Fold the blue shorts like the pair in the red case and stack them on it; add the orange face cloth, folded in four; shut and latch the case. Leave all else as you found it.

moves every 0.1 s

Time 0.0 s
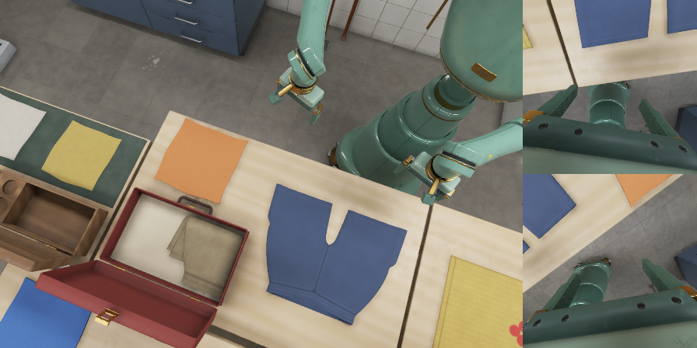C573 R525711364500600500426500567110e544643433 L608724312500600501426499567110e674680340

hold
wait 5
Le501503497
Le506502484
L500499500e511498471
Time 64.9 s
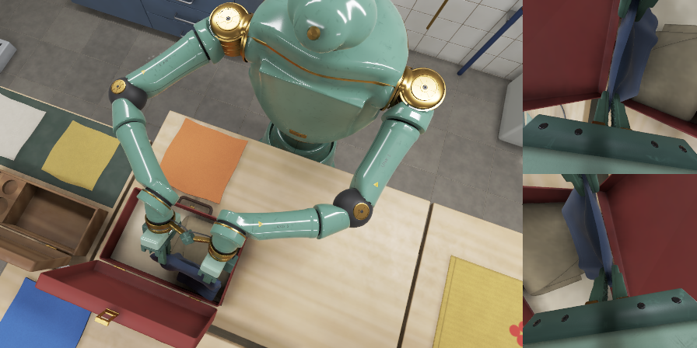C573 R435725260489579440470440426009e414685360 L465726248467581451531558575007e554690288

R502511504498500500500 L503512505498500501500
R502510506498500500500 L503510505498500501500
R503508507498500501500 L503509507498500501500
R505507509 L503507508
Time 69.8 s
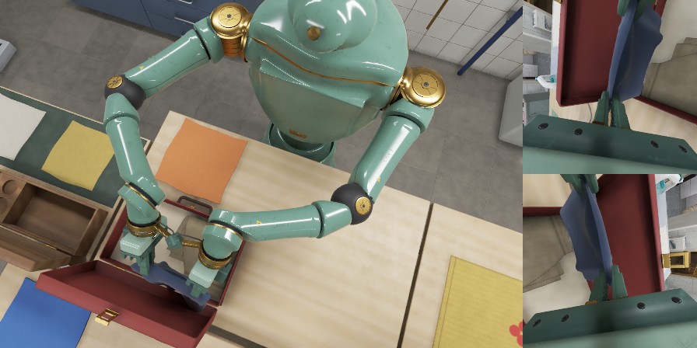C573 R432701253487574434472433431009e416676356 L462702241464575444529566570006e550679289

hold
hold
hold
hold
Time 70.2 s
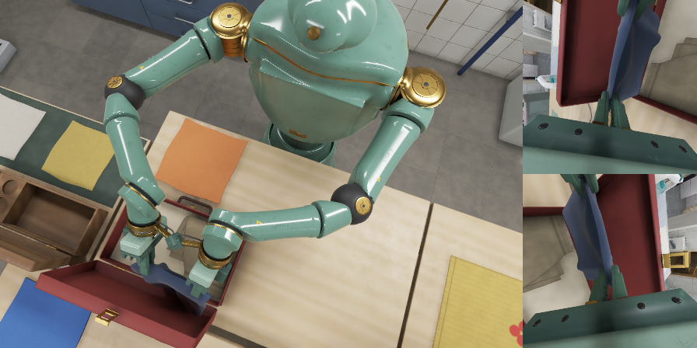C573 R432701253487574434472433431009e416676356 L462702241464575444529566570006e550679289

hold
hold
hold
hold
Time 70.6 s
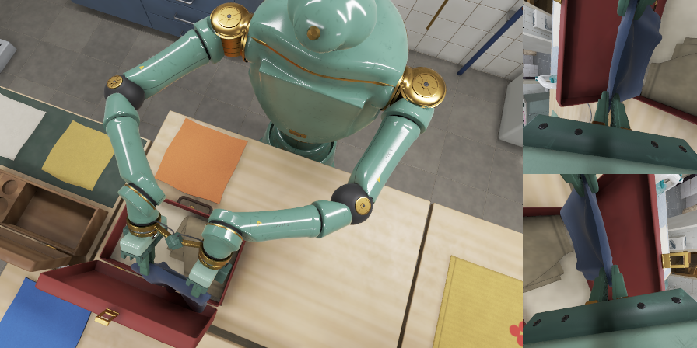C573 R432701253487574434472433431009e416676356 L462702241464575444529566570006e550679289

hold
hold
hold
R501503501 L501503501
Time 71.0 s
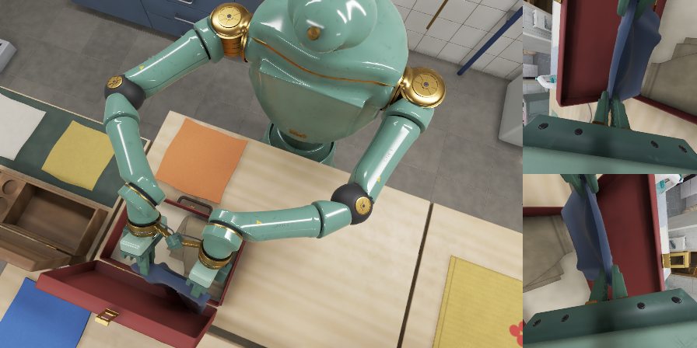C573 R432701253487574434472433431009e416676356 L462702241464575444529566570006e550679289

R501508501 L501507502500500500500
R501511502e498502502 L501510503501500500500
R501512503501500500500 L501511503e502503498
R501511504 L501512503501500499500
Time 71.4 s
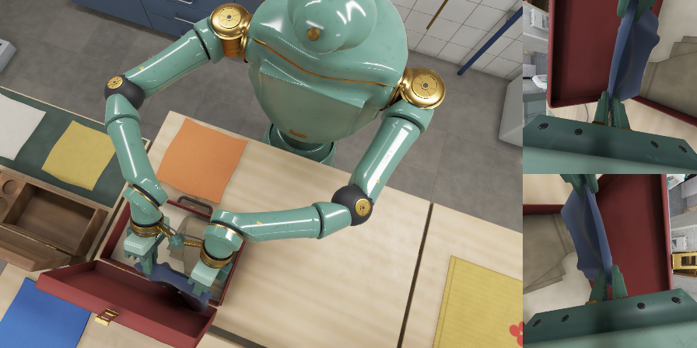C573 R433706253487574434471434431009e416677357 L462707241464576445529565570006e551681288

R502512505501500499500 L502512504
R503515507 L504514506501500500500
R504515508 L504515507501500500500
R503515507501500500500 L503515507
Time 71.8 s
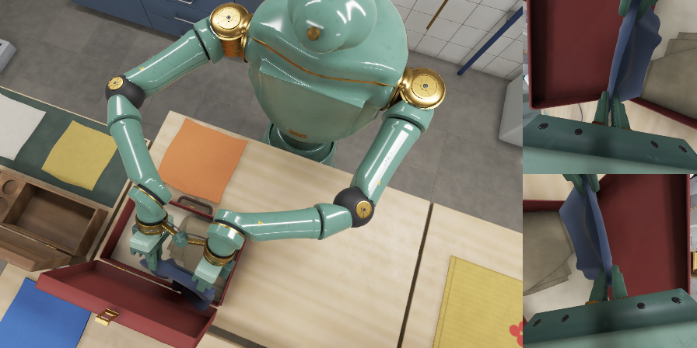C573 R434712256488575435471435430009e415680359 L463713244465577446530564571006e553684288

R502516505 L502514506
R501516504500500500500 L501516503
R501516503499500500500 L501516500
R502516502 L501516500499500500500
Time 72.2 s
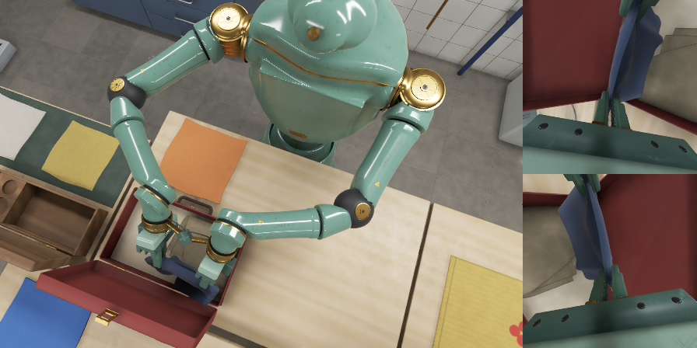C573 R434719257488575435471435430009e414684360 L463720245465577446530563571006e554688288

R502517501499500501500 L501516499
R501515499 L500515500499500501500
R500514499499500500500 L500514501
R499512499498500500500 L500513501499500501500
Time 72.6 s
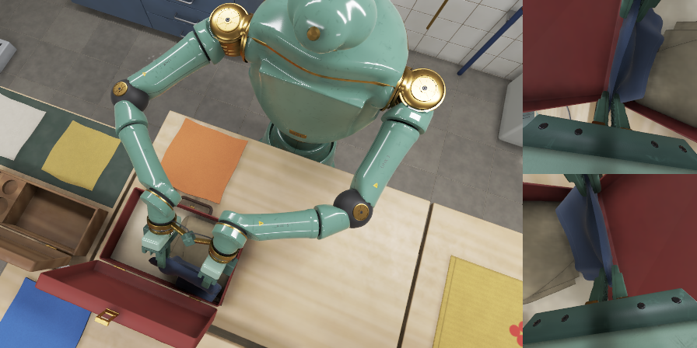C573 R435727257487575435471434430009e415687360 L463727245465576445529564571006e554692288

R499512499 L500512500
R499510499 L500511499499500500500
R500508499 L499508498
R500505499 L499504499
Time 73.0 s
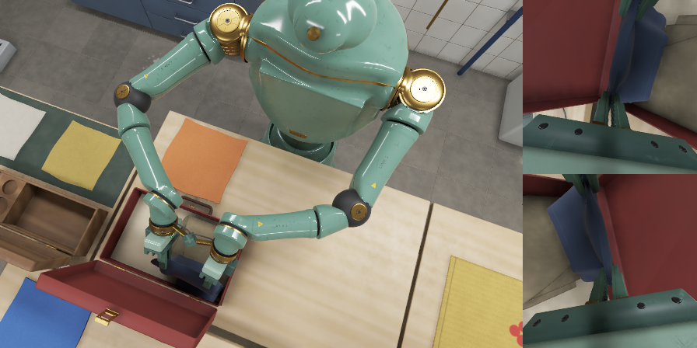C573 R434731256487574434471433431009e415690360 L463732244465575445529565570006e554694289

hold
L501499501
hold
R500499502
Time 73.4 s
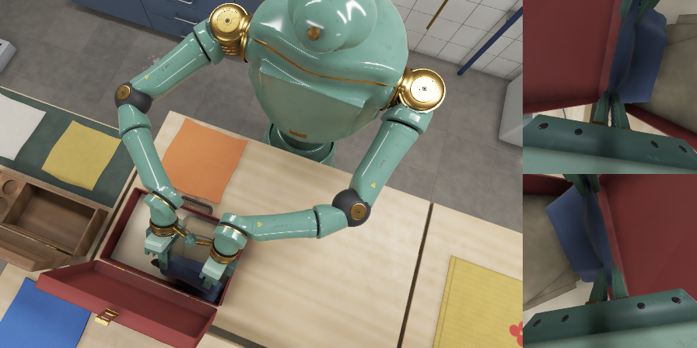C573 R434732256487574434471433431009e415690360 L463733244465575444529565570006e554695289

R501501504 L502502503
R503504506 L503505507
R503506508 L504507509
R504506510 L504507511
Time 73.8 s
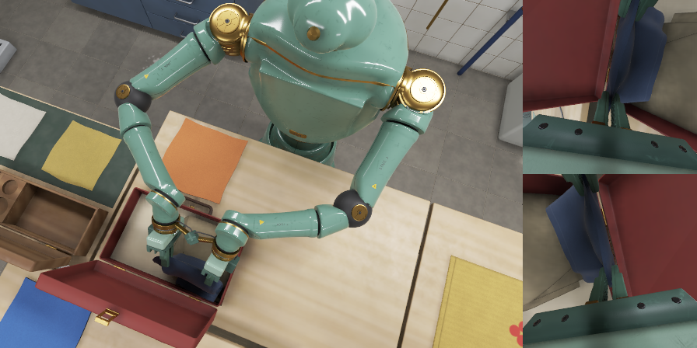C573 R435734258487574434471433431009e415691362 L464735246465575444529565570006e556696289

R505506511499500501500 L504506512499500500500
R505505512 L505506512
R505505513499500500500 L505505512499500501500
R505506514499500500500 L505505513499500501500
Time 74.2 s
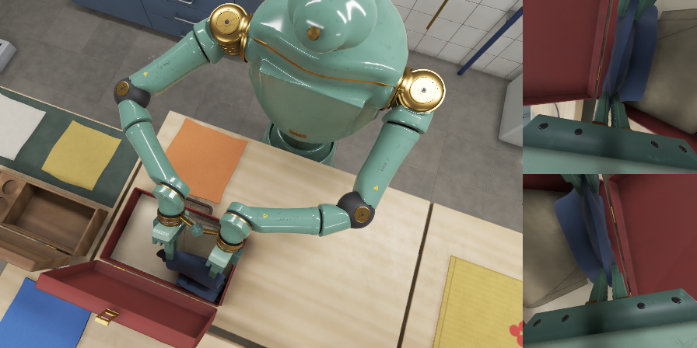C573 R437736263487573433472432432009e413693366 L466737251464574443529566569006e559700289

R505506514 L505506513e506504499
R506505514499500500500 L505506513499500500500
R506505514 L505505513
R506505513 L506505513499500500500
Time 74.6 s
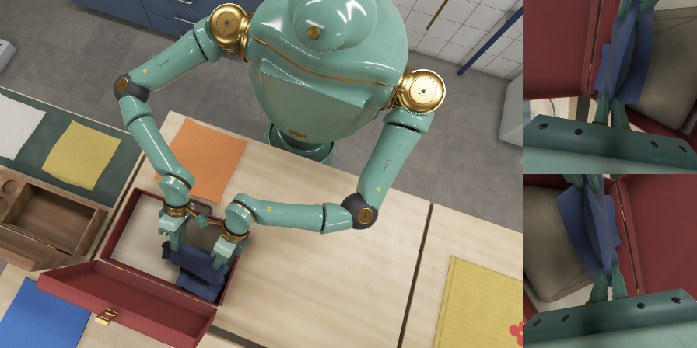C573 R439739269486572432472431433009e412695370 L468740257464573443528567568006e561702289

R505505512499500501500 L506504512
R504504511 L506504511
R504503510 L505503509
R504503509 L503503507499500500500
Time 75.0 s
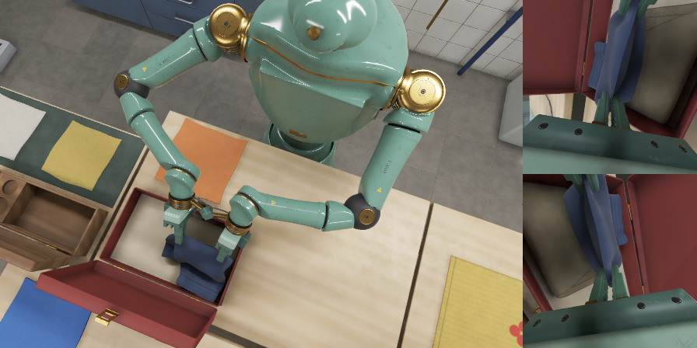C573 R441741274486571431473430434009e411696373 L471742262464573442528568568006e563705289

L502502504
hold
hold
hold
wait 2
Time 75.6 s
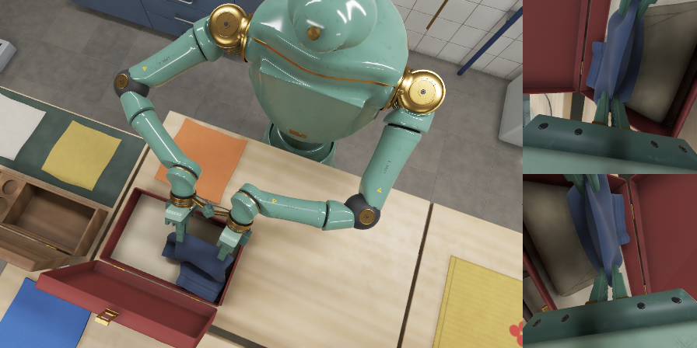C573 R442742275486571431473431434009e411696374 L471743263464573442528568567006e564706289

R501501504 L501500504
R502502507 L503501507
R503502509 L504501509
R505502510 L505502509
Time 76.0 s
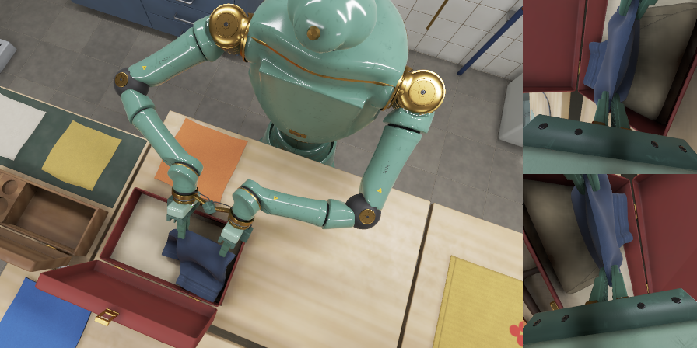C573 R443742278486571431473430434009e410697375 L472743266463573442528568567006e564707289

R505502511 L505503510
R505503512 L506502511
R505503512 L505502512
R505503511 L505503512
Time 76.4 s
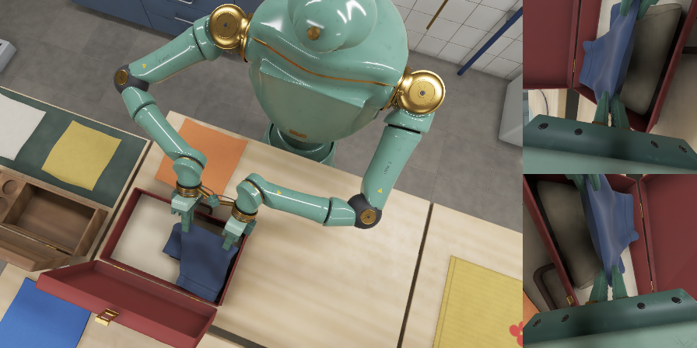C573 R445744283486571431473430434009e410698378 L474745271463573442528568567006e566709290

R505503510499500500500e498499505 L505504511
R505504510 L504504511499500501500
R505503509 L504503510
R504504509 L504503509e502502500
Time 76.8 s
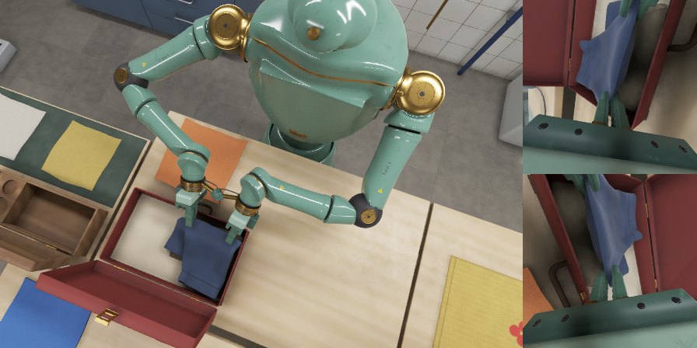C573 R447746287486571431473430434009e409698380 L476746275463572441528569567006e567712291

R504503507499500501500 L504504508
R503503506 L503503507499500500500
hold
R501500501
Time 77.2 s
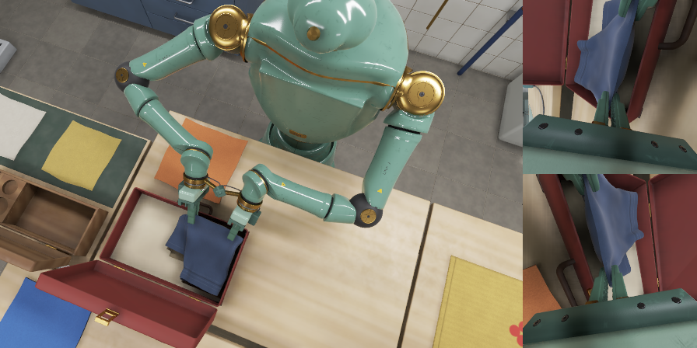C573 R448747289485570430473429435009e409699382 L477748277463571441528570566006e568713291

hold
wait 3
R500502500502500499500 L499502500502500499500
R499504500504500498500 L499504499504500499500
R498504499505500498500 L498504498505500498500
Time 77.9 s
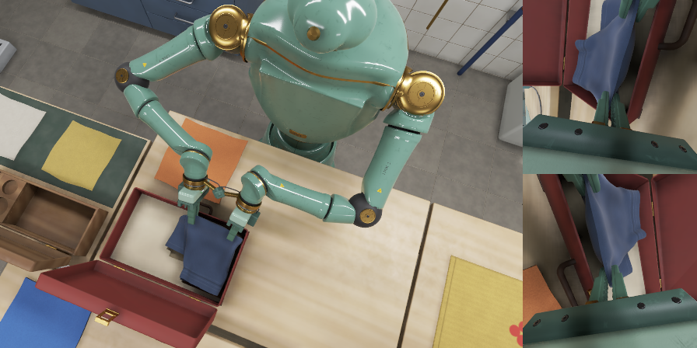C573 R448748289486572432472432433009e409699381 L477749277464573443528567568006e568712291

R497504498505500498500 L497505497506500498500
R498504498505500498500 L498505498505500498500
R498503498504500498500 L499503498504500499500
R499501499 L499501499503500499500
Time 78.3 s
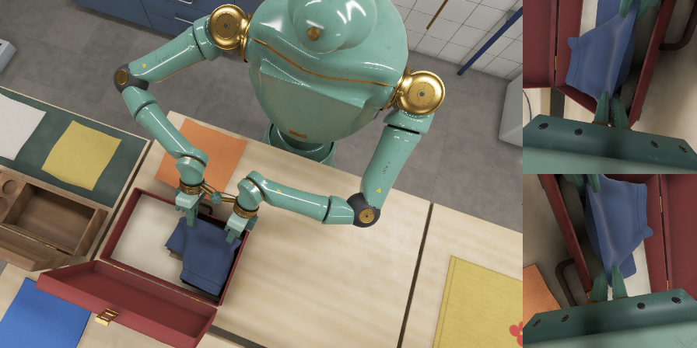C573 R447750288489577438470438428009e409698379 L476751276466579448530561573006e566712291

R500500500501500500500 L500500500
hold
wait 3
R500500500
R499500500
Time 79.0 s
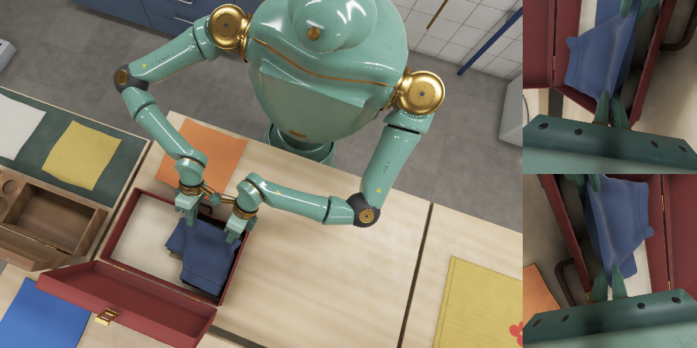C573 R446750288489578439470438427009e409698379 L476751275467579449531560574006e566711291

hold
R500500500
hold
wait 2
R500499500500500500518 L500500500500500500521
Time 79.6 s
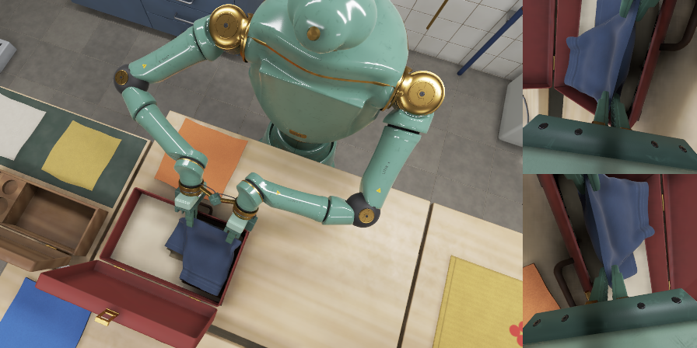C573 R446750287489578439470438427009e409698379 L476751275467579449531560574006e566711291

R500499499 L499499499
L499499499
R501500500
R501498501 L501497501
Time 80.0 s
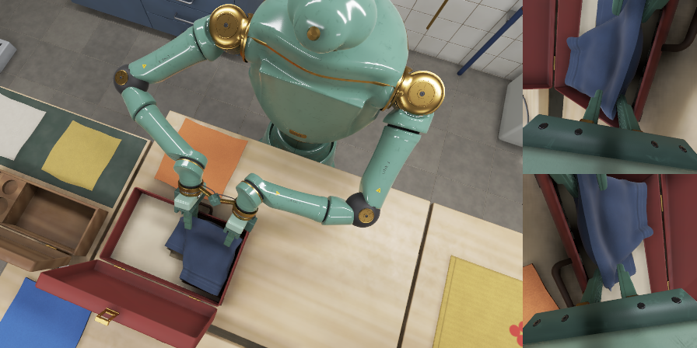C573 R446750287489578439470438427027e409697378 L475751275467580449531560574027e566711291

R502496502 L501495503
R502492506500500500500 L502492506
R502489508 L503489508
R503488509501500499500 L504487509501500500500
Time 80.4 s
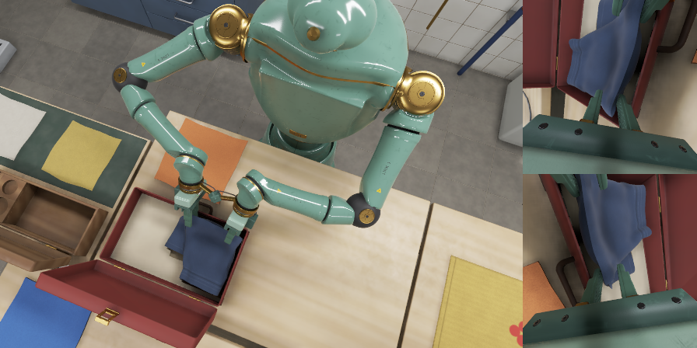C573 R447747289489578439470439427027e409696380 L476748277466579449531560574027e566711291

R504487509 L503486509
R504486510502500500500 L503487510502500499500
R503486510503500499500 L504486510503500498500
R504485510503500499500 L504485509503500498500
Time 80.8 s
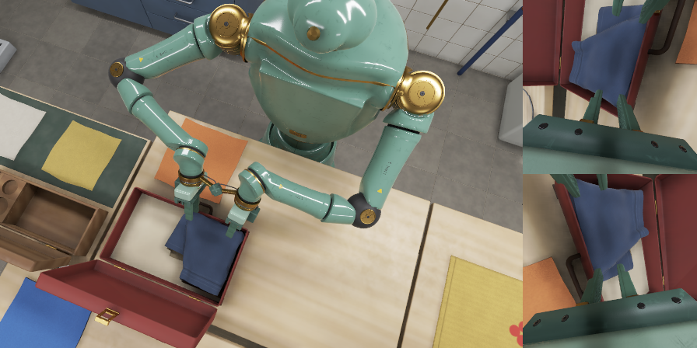C573 R448741293490580441469441425027e407693381 L478742281467581452531557576027e565709290

R504484511504500499500 L504484510504500498500
R503483511504500498500 L503483510504500498500
R504481510504500498500 L503482509504500498500
R504480509505500498500 L503481509504500499500
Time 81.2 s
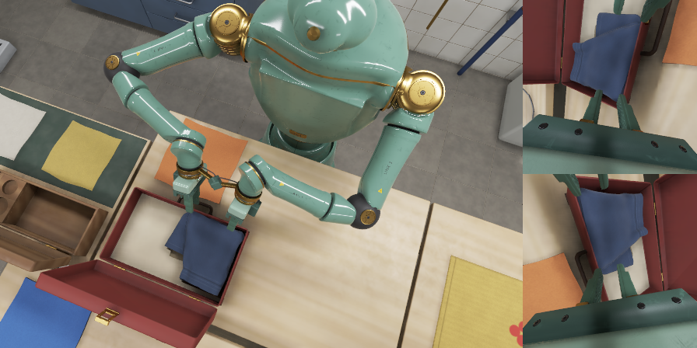C573 R450734298492583445468446422027e406688382 L479734285470585457533552579027e564706289

R504482508504500499500 L504482508504500499500
R503490505502500499500 L503488505
R501497502 L501496502501500499500
R500499501501500500500
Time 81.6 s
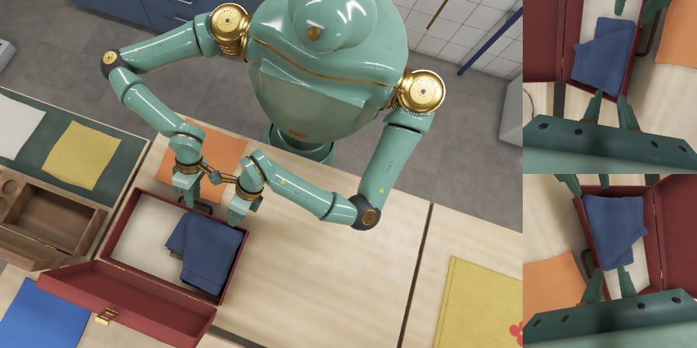C573 R451729300493586449467450420027e406685381 L480729288470587460534549581027e563703288

R500499500
hold
hold
R501500500 B500499500
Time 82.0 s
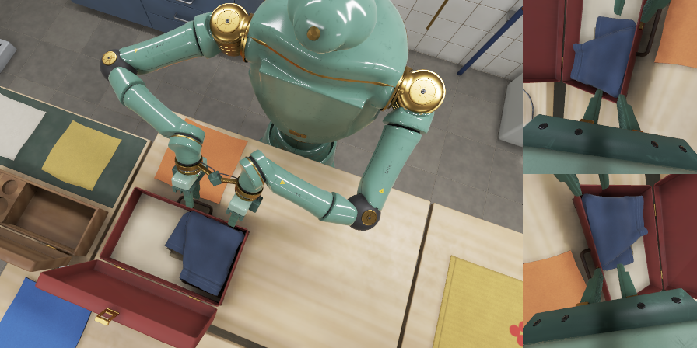C573 R451729300493586449467450420027e406685381 L480729287471587460534548581027e563703288

R502500499 L501500500
L502500499 B499498501
R503499499 L503499498 B499497500
R504499498 L503499498 B499496500
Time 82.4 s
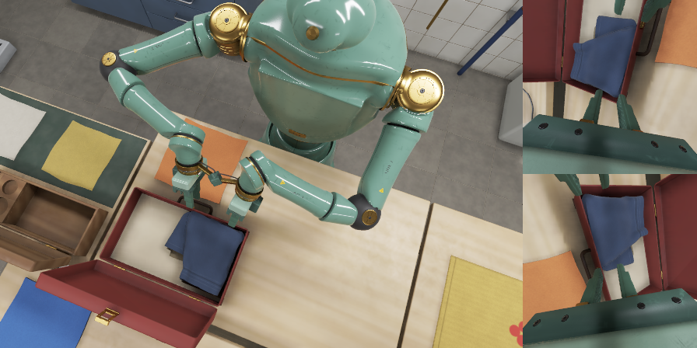C573 R451729300493586449467450420027e405685381 L480729287471587460534548581027e563703289

R504500497 L504500497 B499495500
R504500497 L505500497 B499494500
R505499497 L506499497 B498494500
R506499496 L506499496 B498493500
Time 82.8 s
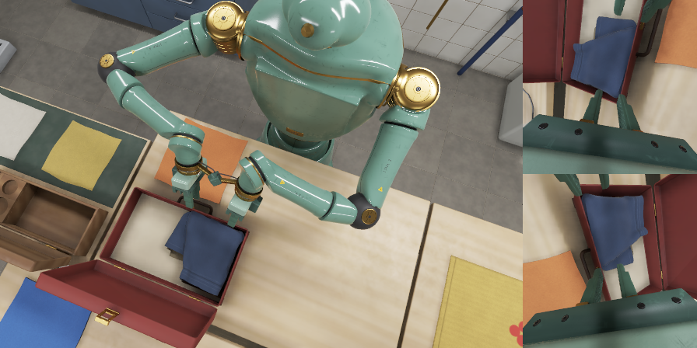C573 R451729300493586449467450420027e404686379 L480729287471587460534548581027e563703289

R507499496 L507499496 B498492500
R507500495 L507500495 B497491500
R508500494 L508500494 B497491500
R509499494 L508499495 B497490500
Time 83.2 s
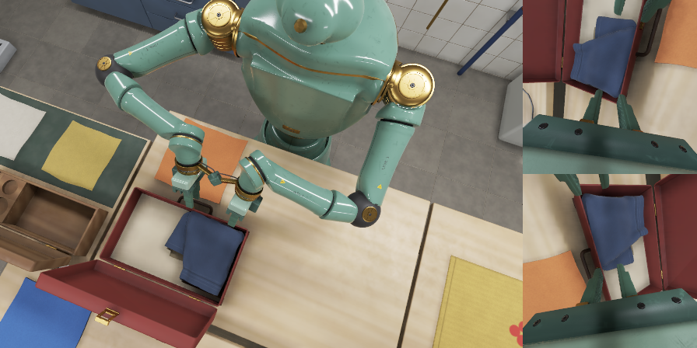C573 R451729300493586449467450420027e402686378 L480729287471587460534549581027e563703290

R509499494 L509500493 B497489501
R508499494 L509500493 B497489501
R510499493 L510500493 B497488500
R511500493 L511500493 B496487500
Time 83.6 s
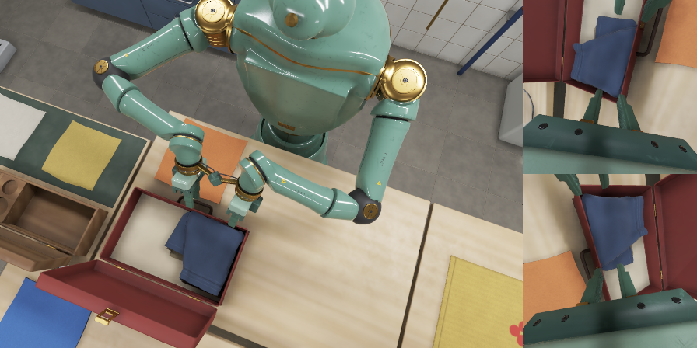C573 R451729300493586449467450420027e401687376 L480729287471587460534548581027e564704292

R511500492 L511500492 B496486500
R511499492 L511499493 B496486500
R512499492 L511499492 B496486500
R513499492 L512499491 B496486500
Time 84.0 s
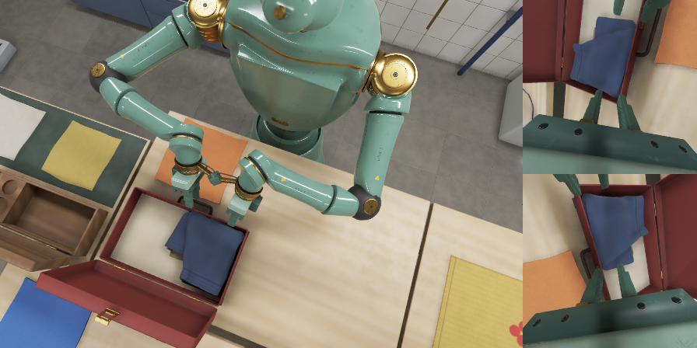C573 R451729300493586449467450420027e399687374 L480729288471587460534548581027e564704295

R513499491 L513500490 B496485500
R512500491 L512500491 B496485500
R512500491 L512499491 B495484501
R513499491 L513499491 B495484501
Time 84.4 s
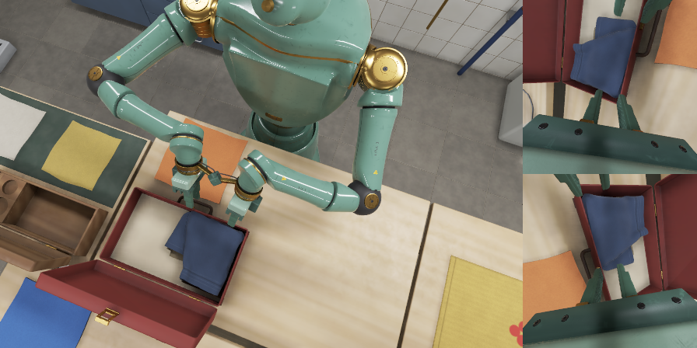C573 R451729300493586449467450420027e397687372 L480729288471587460534548581027e565704299

R514499491 L514499491 B496484500
R514499490 L514500490 B496484500
R513500490 L513500490 B495483500
R513499491 L513499491 B495483500
